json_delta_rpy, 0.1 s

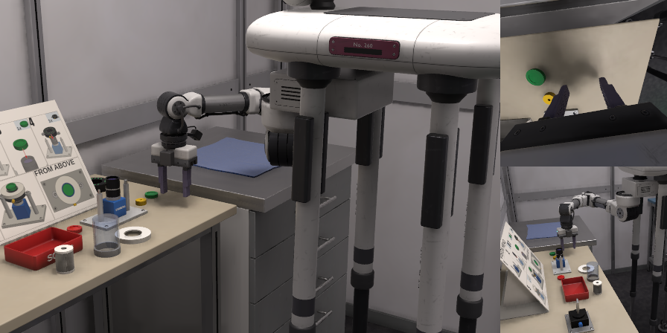R 590 -20 43, 0 1 -100, -99 -11 0, 57. Base. Camera -526 1405 644, 51 -81 -29, -85 -53 0

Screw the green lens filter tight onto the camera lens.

{"arm": {"position": {"x": 11.1, "y": -2.5, "z": -0.1}}}
